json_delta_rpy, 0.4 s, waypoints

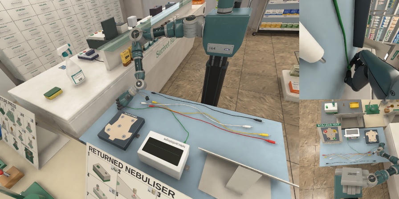R 489 -512 2, 11 -78 -61, 99 15 -1, 2, tips 17 35 105, 18 59 106, 6 45 63, -10 42 57, -21 41 52. Base. Camera 965 116 669, -61 -45 -66, -51 85 -12

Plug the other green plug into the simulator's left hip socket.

{"arm": {"position": {"x": -1.1, "y": -0.5, "z": 2.1}, "grip": 0.00, "thumb": {"thumb_x": 2.2, "thumb_y": 11.3, "thumb_z": -5.5}, "index": {"index_x": 2.1, "index_y": -10.3, "index_z": -5.4}, "middle": {"middle_x": 0.0, "middle_y": 0.0, "middle_z": -0.2}, "ring": {"ring_x": -0.5, "ring_y": 0.6, "ring_z": -0.6}, "little": {"little_x": 0.2, "little_y": 0.5, "little_z": -0.6}}, "base": {"forward": -0.1, "left": 0.0, "turn_left": 0.0}}
